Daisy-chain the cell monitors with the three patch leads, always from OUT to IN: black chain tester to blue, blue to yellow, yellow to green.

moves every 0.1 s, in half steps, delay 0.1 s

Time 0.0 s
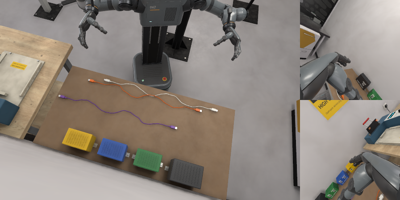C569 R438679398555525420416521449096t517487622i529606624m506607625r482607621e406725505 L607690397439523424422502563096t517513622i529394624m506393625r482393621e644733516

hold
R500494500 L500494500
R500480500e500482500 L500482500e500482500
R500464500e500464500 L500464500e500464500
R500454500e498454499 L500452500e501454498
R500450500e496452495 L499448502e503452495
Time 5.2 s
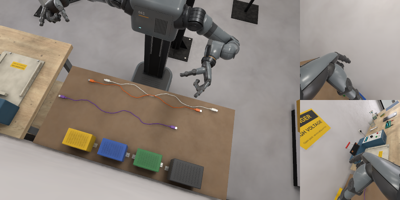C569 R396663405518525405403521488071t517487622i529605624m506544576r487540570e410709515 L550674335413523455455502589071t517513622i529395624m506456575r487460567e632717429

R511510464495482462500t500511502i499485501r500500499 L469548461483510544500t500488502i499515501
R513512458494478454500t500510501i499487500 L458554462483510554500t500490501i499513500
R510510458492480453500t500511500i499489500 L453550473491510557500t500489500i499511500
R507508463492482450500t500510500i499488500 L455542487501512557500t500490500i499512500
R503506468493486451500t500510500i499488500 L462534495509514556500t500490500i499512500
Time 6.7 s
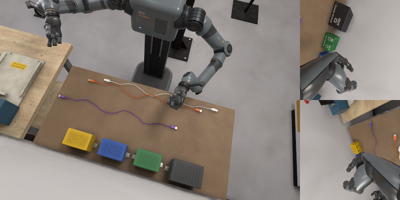C569 R395664380532456416496588452016t517522623i525566624m506543575r487540566e404718496 L536697324445428458521440577016t517477623i525434624m506456574r487459566e626725425

R492508477487500449500 L510522490539514542500
R494508478487502449500 L510520490539514542500
R498510479488502447500 L511518488540512544500
R502512480490500449500 L511518488540510544500
R502514480490500449500 L507516490540510544500
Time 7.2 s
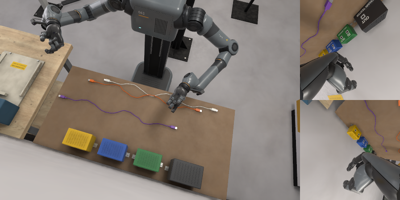C569 R393666374505438422536574443017t517523623i526569625m506544575r487540567e408727491 L540703320469429437556432548017t517476623i526430625m506456575r487460567e630718423

R500518483490502449500 L506514492537510544500
R496524485493502448500 L504510491537508544500
R492526484495502449500 L504508491539506545500
R486530482495504449500 L502506494538506547500
R479532485496506448500 L499506494535506547500e489518505
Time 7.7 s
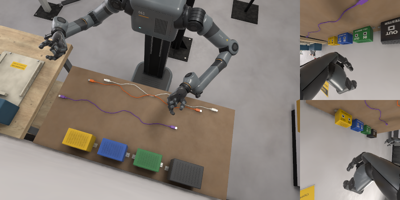C569 R391671369473437427565544438017t517523623i526569625m506544575r487540567e415735487 L542707317490448415584450521017t517476623i526430625m506456575r487460567e629719423

R473536486496508448500 L496502495535504547500
R469540485496510448500 L495500494533504546500
R464546484497510449500 L495498494531502549500
R462548485497512449500 L494496491530500551500
R459550485497514449500 L494496488530498551500
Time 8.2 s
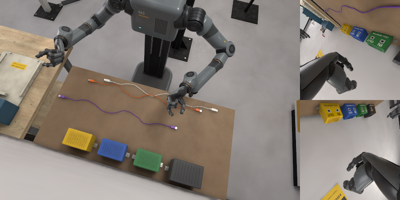C569 R382681365440456433573507431017t517523623i526569625m506544575r487540567e419738487 L542709315504476403599488507017t517476623i526430625m506456575r487460567e626723423

R459552485497516449500 L495498487530496551500
R459556485498516452500 L497502483530492551500
R461558486498518452500 L498508479528488550500e476522483
R462562485498520452500 L499518474528482547500e469528478
R463564486498520452500 L501528471529478545500e463530476
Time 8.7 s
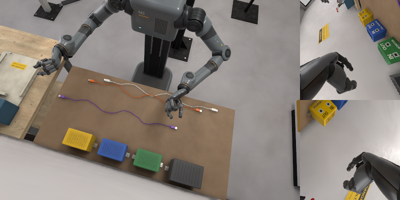C569 R370697361418489444557473422017t517523623i526569625m506544575r487540567e415735487 L541710310514509401593533516017t517476623i526430625m506456575r487460567e621728419

R468568487501520451500 L502540470531474542500e457532477
R472570487502522452500 L502550470535470537500
R477572488501524454500 L501560474536466533500
R484576488503526455500 L501568478536464528500
R491578489504526454500 L502574487537460524500
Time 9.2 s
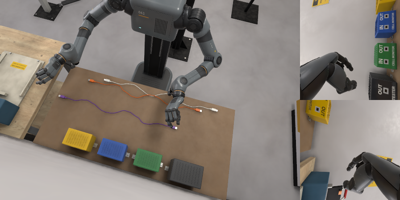C569 R361717358412528461523454414017t517523623i526569625m506544575r487540567e411732483 L542724303528545415567554551017t517477623i526430625m506456575r487460567e609737412

R497576490505526455500 L502576494536458521500
R504576491507528456500 L503574502534454517500
R512578494510530455500e516516450 L505568513532450513500
R521576495511530457500e519514450 L505560523530448509500
R524570497512530462500 L505552528526450504500
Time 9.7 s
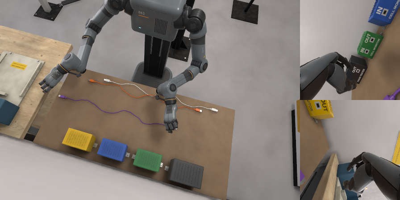C569 R362740356425565486481458411017t517523623i526569625m506544575r487540567e414737471 L543745303544575450529540587017t517477623i526430625m506456575r487460567e589745408

R524556500512524469500 L503538527519458501500
R522538501508516479500 L501524523513470499500e464502489
R513516502505508489500 L502510514507484500500
hold
hold
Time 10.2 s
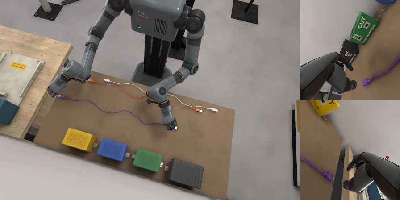C569 R368754357443582505456474414017t517523623i526569625m506544575r487540567e419740461 L544754311554582479498526597017t517477623i526430625m506456575r487460567e576747406

R500500500
hold
hold
L501500498
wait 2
R503502500 L503502500
R516512494500504500500 L510518500
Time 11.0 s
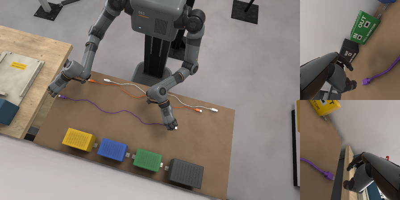C569 R368754357443582505456474414017t517523623i526569625m506544575r487540567e419740461 L544754310554582480497526597017t517477623i526430625m506456575r487460567e576747406

R531526488500506500500 L517536497
R528540488499506502500 L515548496500502500500
R517548493499506502500 L508550499
R508544499 L502542501
R503532500 L499528502
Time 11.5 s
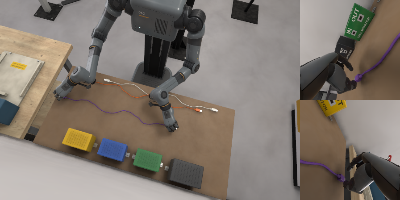C569 R373763354443582507452474417017t517523623i526569625m506544575r487540567e423742459 L547765310554582480498526597017t517477623i526430625m506456575r487460567e578748409

R500518500 L499514502
L500504500
hold
Lt501502501
R500502500t500502500i500498500 Lt501499501i500501501
R502506501t500504500i500496500 L499506502t501496500i500504500
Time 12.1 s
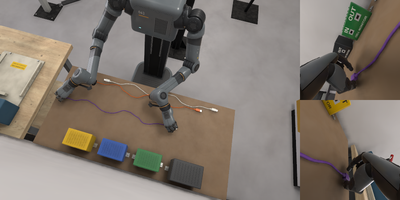C569 R373766355443582507452473417017t517523623i526569625m506544575r487540567e424743459 L547767310554582479498526597016t516476623i526430625m506456575r487460567e579748410

R503510500 L496508502t501495500i500505500
R503510500t501503500i500496500 L497510500t501495500i500506500
R500510497t502503500i500496500 L498508499i500505500
Rt502502501i500496500 Lt502496500i500505500
Rt502502501i500496500 Lt502496500i499506500
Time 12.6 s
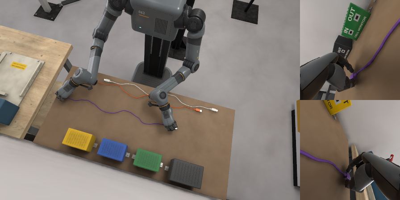C569 R374766355442581507452473417009t515528623i525563625m506544575r487540567e425743459 L547767311554582479498526597007t515471623i525437625m506456575r487460567e578749410

Rt502503500i499496500 Lt502496500
Rt502505500i499496500 Lt502498500i500503499
R498506499i500495500 Lt503491498i499510496m500500498r500500498
R498506499t503503500i500497499 Lt504484495i499516493m500500497r500500497
Rt503509497i499490495m500500497r500500498 Lt504481493i498518492m500500497r500500497
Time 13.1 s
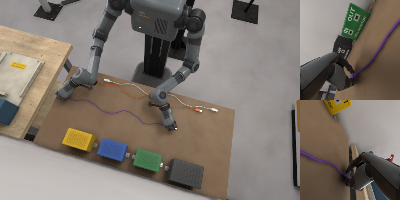C569 R374766355442581507452473417004t514531624i525559626m506544575r487540567e425743459 L546768311554582479498526597003t515468623i525441625m506456574r487460566e578749410

R500500497t504517494i498483492r500500497 L502500497500502500500t505480493i499519492m500500497r500500497
R514466490501494498500t505522492i498479490m500500497 L505480493503512500500t505479493i498520491m500500497r500500497
R532428479503486500500t505519494i499483493m500500497r500500497e485488490 L507458490504524501500t505483494i499518492m500500497r500500497
R554422472504476498500t505516495i499485494m500500497r500500497 L509452491506532502500t504489497i499511496m500500497r500500497
R569438466505468496500t504509498i499491497m500500497r500500497 L511458491505534503500t505487496i499513495m500500497r500500497
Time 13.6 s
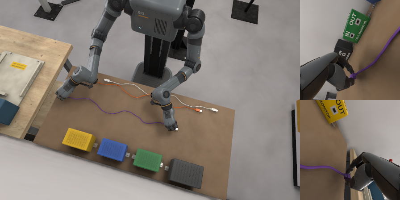C569 R379757352442582504458475413002t513532623i524558624m506544571r487540563e423742458 L547762309551583475510523597002t514467623i525442624m506456569r487460561e581748410

R575452460505464496500i499492497m500500497r500500497 L512462487505536503500t505485495i499515494m500500497
R578464457507462497500t504509498m500500497r500500497 L512466484508536503500t505482494i499518492m500500497r500499498
R581474455505462496500m500500497 L512466479508536503500t505480493i498520491m500500497r500499498e545478488
R581478455505462496500t504512497i499489496m500500497r500501498 L513466475507536505500t505479492i498521490m500499498e546474484
R584480455505462496500t503510498i499491497m500500497r500501498 L515466472507536505500r500499499
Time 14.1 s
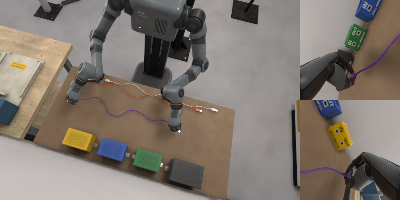C569 R400747340446583489489481402003t515531623i525558624m506544566r487540559e422740453 L550753304538586465541518589002t514467623i525442624m506456564r487459558e592744409

R581484455506464495500t503512497i499489496m500501498 L516468467505536503500
R580488454505464493500t503510498i499491497r500501499 L517470463505536503500
R581492452502462494500t503511497i499489496r500502499 L518474458504536505500
R580494454501462496500t504514496i499486495 L516478457502536504500
R583496453499462494500t504516495i499484494 L516484460499536504500
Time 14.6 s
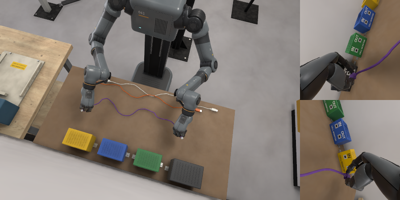C569 R423743327455586475523484404003t514532623i525558624m506545563r486543556e422737444 L554745294522588459568516571002t513467622i525442624m506455564r487458557e603735402

R584498455496462495500t504518493i499482492 L516488464497536505500
R587500454496462495500t504521493i498480491 L516492467495536504500
R589502455493462495500t505521492i498479490 L515496472493536503500
R589502455492464497500 L515500476493536503500
R590504454492464497500 L514502478492536504500
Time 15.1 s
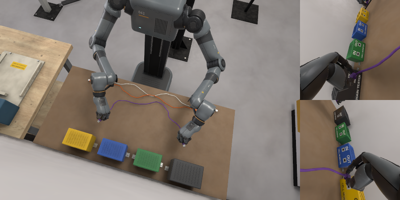C569 R447743314469586459555480418002t513533623i524558624m506545563r486543556e425734435 L557743285504587451588520544002t513467622i525442624m506455564r487458557e610726397

R591504452490464497500 L514504478492536504500
R590506454490464497500 L514508478493536503500t507480493r500499499
R587506454491464499500 L515506476493536500500
R571504462494470498500 L511504478494530501500
R549504473497478498500 L507504483497522500500
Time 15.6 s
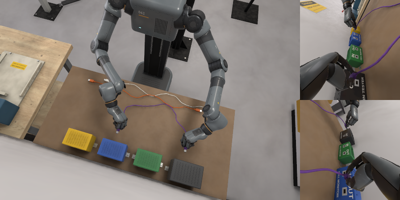C569 R472744301486582445578475442002t512533622i524558624m506545563r486543556e430728424 L560744278485583447596525511002t514467623i525442624m506455564r486457556e609719390

R524502487498488499500 Lt507482494i498518492
Rt508517494i499482492 L500498500t506489497i499511495m500500499
R499498502t508515495i499484493 Lt506492498i499509497
Rt506508498i499491496
Ri499491497
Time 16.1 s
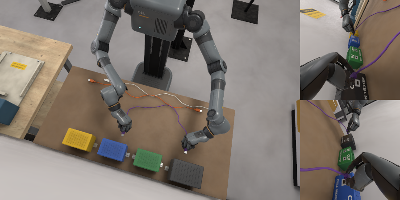C569 R477745299491582443582474449003t514532623i524558624m506545563r486543556e432725420 L561744277481583447597525504003t516468623i525441625m506455563r486457556e607718387

Ri499491497 Lt502491498
hold
hold
hold
hold
hold
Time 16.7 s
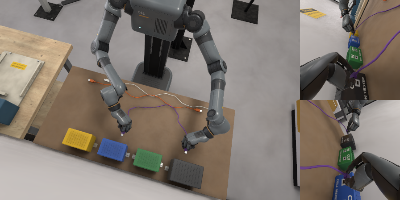C569 R477745299491582443582474449004t516531623i525558625m506545563r486543556e432725420 L561744277481583447597525505004t517468623i525441625m506455563r486457556e607718387

hold
R501522496501494498500 L498524496501504498500
R501542488502490497500 L495548489503508500500
R499548477502490497500t501509498 L492554480503508500500
R497540470501490496500 L491548471501506498500t501490497i499509497
R496526475t502511497i499490496 L491530471501504498500t501489497i499510496
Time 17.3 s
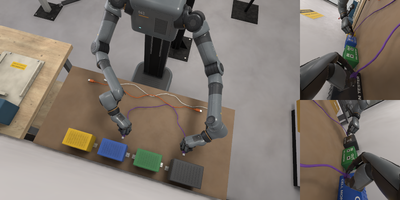C569 R477753295496583444584473454004t515531623i525558625m506545563r486543556e433724418 L560753274479584449597524500004t517468623i525441625m506455563r486457556e602718383

R495510479t503513496i499488495 L491514479t501487496i499512495
R497500488t503511497i499490496 L495502487t503485495i499515494
R499498494t503509498i499492497 L499500494t502491497i499509497
Lt503491498
hold
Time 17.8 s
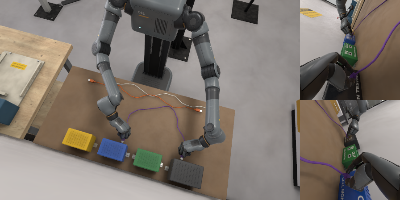C569 R476756291498583444585472455004t515531623i525558624m506545563r486543556e436721414 L558757269479584450597524499003t515468623i525441625m506455563r486457556e595715377

hold
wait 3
L500498500
L499498502
hold
hold
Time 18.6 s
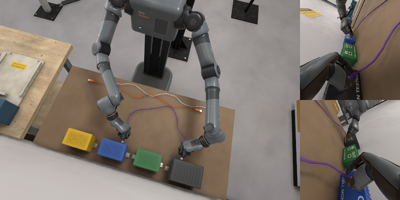C569 R476756291498583444585472455004t515531623i525558624m506545563r486543556e436721414 L558757269479584450597524499003t515468623i525441625m506455563r486457556e595715378

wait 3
R500500497499506502500 L500500497500498500500
R502500494498510503500 L500500493
R502500494499508502500 L499500492
R499500492t501510497 L497500493
R496500492 L496502495
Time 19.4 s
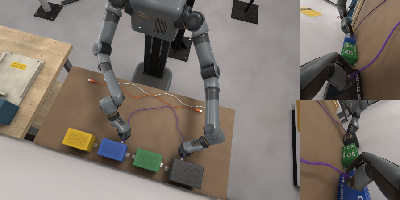C569 R476756290494582444583473451004t515531623i525558624m506545563r486543556e437721414 L558756268479584450597524500003t515468623i525441625m506455563r486457556e594714377

R499500494 L496500495
R502498497 L495500497
R505498496t503511497i499489496 L493500500
R503500495t503514496i499487495 L496500499
Rt504516495i499485494
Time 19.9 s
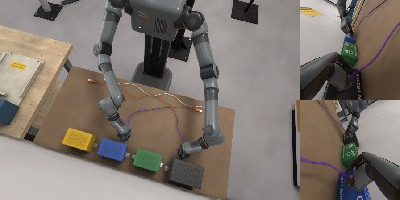C569 R476756289494582444583473451003t514532623i524558624m506545563r486543556e438720412 L557757267479584450597524500003t515468623i525441625m506455563r486457556e592713375

R497502493t503519494i498483493 L499500494
R494504491t503521493i498481491 L499504492
Rt503522493i498480491 L499504492t501489497
Lt501487496i499512496
Rt505522492 Lt502485495i499514495
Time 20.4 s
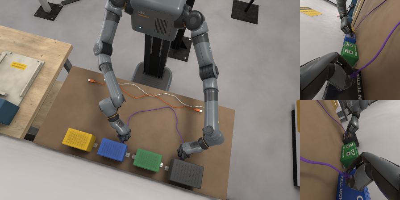C569 R476756288494582444583473451003t513532623i524557624m506545563r486543556e439720412 L557757266479584450597524500003t516468623i525441625m506455563r486457556e591712374

Lt503482494i499516493
R499502494t506526490i498477489 L501502496499498502500t503477491i498522490m500500501r500500501
R499504492496500502500t508534484i498470482 L499502492490498503500t505467484i497531482
R497504490490500503500t508534484i498469481 L498504489482500504500t506465483i497532481
R498506489489500502500t508536483i497467480 L495506487478500506500t507465483i497533480
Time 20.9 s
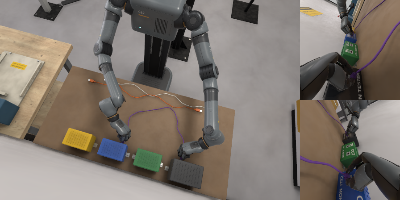C569 R476756288493582443583473451002t513533623i524557624m506545563r486543556e439720412 L557757266479582447597525500001t514467623i524442624m506455563r486457557e592713375

R498506489489500502500 L493508483478500506500
R499506487488498503500 L491508479482500504500
R498508486488498503500 L490508476486500502500
R499508484489500505500 L490510473492500501500
R497508483489500505500 L488510472
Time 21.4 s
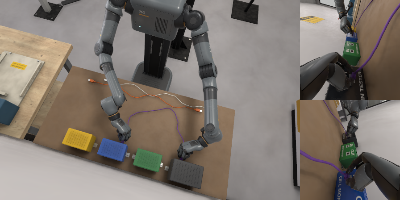C569 R476756288492575435584470454002t512532623i524556624m506545563r486543556e439723414 L557757265476572435596529496001t513467623i524443624m506455564r486457557e592718378

R496510482488500503500 L487508476
R495512479489500502500
R494510474 L494504484
R492510470 L497502490
R492510470499498502500
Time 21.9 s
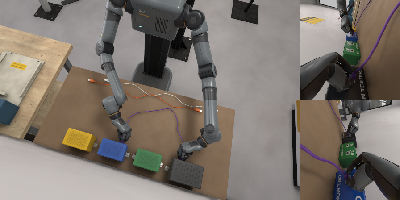C569 R476756287490569429584468456002t512532623i524555624m506545563r486543556e439725415 L556757264475571434596529496001t512467622i524443624m506455564r486457557e591718377

R493512473 L498502489
R493512473
R492510477
R495506489 L497500490
R497502498 L497498493
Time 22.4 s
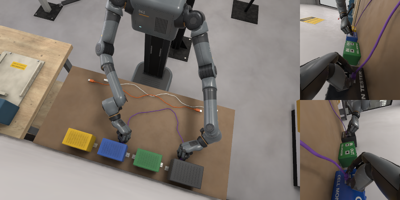C569 R476756285490569429584468457002t511532623i524554623m506545563r486543556e440723414 L556757264475571434596529495001t512467622i524444624m506455564r486457557e591718378

R497500498 L499498494
hold
R495500497 L497498493
hold
Rt508528490i498476487 L498498496t508473490i498526487
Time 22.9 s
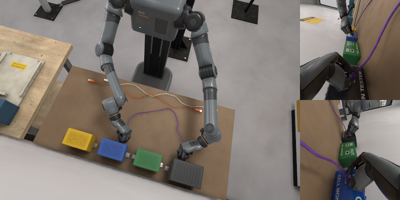C569 R476756286490569429584468457001t510532622i524555623m506545563r486543556e439725415 L556757264475571434596529496001t512467622i524443624m506455564r486457557e593719379

R496500499t503510498i499491497 L501496498t502490498i499509497
R496498502t500499500i500501500 L503496502t500501500i500499500
R495496504t500499500i500501500 L505494503
R493488510t500498499i500501499 L507488505500498500500t500501499i500499499
R486464527503502500500t500498499i500501499 L513466512504492501500t500502499i500499499
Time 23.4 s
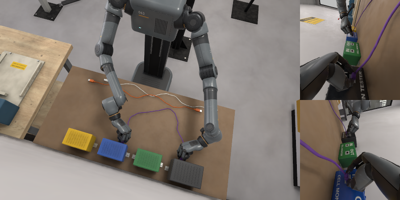C569 R476756286490569428584468457005t510530623i524558624m506545563r486543556e439725416 L556757265475571434596529495004t511468623i525441624m506455564r486457557e594720380

R475442546507504497500t501494500i500503499m500500502r500499502 L519448521509484501500t501506500i501496500m500500502r500501501
R464444558512514497500t504492501i501510501m500499505r500499505 L519452526510476503500t503509501i501491501m500501505r500501505
R453456562515526496500t505494501m500498507r500499505 L518468523510470503500t504507501m500500506r500503507e548508539
R446470562516532494500t505497501i501507501m500499507r500499505 L519480518510468503500m500500506r500502507e543504536
R444478561517532497500m500500506r500499505 L519484518510466503500t502501500i500498500m500500506r500501505
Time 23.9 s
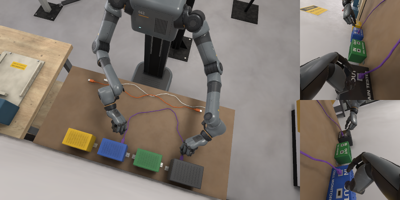C569 R467744298484574435579470446015t513523623i525566624m506544568r487542560e432730425 L561747269486576436594530514015t514476623i525433625m506456568r487459561e604721388

R445484564516534499500r500499504 L519486521510466503500
R447488568514536498500r500499503 L519488526510468500500i500499500m500500503
R453492569512536501500m500500501r500499502 L519490528510468500500t501500501
R457496570510536503500m500500501 L519492531510466500500m500500501
R460502572508536503500 L519496538507464500500
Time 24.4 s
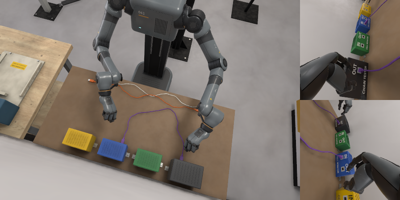C569 R452740316468582453557476421018t516522623i526569625m506544574r487540566e430738436 L567744276504582443585527545017t516477623i526431625m506456574r487460566e611724396

R465504573505536503500 L519498546506466499500
R468506575502538504500 L519500556504466498500
R470508577500538503500 L519504563504464498500
R470512577499536504500 L519508573501464498500
R468514578498536503500 L518510582498464496500
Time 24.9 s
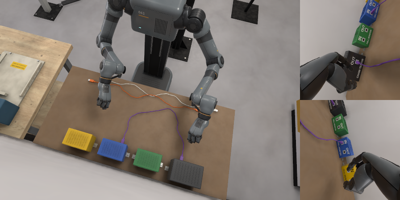C569 R442740336453583468527479406018t516522623i526569625m506544575r487540567e432745449 L573744290523585452566523572017t517477624i526431625m506456575r487460566e611732408

R466516579498538503500 L517512589498464496500
R463518579496538502500 L518514594497464498500
R460520580496536502500 L520518593495464497500
R455522581496536502500 L522520590498464496500
R449524582497538500500 L524522586500466497500
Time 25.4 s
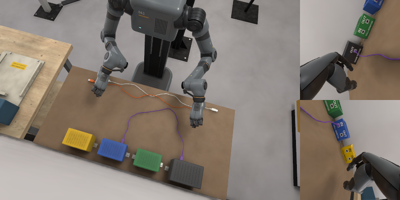C569 R431744358444581483495476403018t516522623i526569625m506544575r487540567e437750466 L579746314539582459539526588017t517477624i526431625m506456575r487460566e607743429

R449526582497538500500 L526524580500466500500
R449526582496538499500 L527526576500464500500
R448524579497536498500 L527526569503464500500e476508554
R459518564500528497500 L520520554503472500500
R471512543501520498500 L513516537503480500500
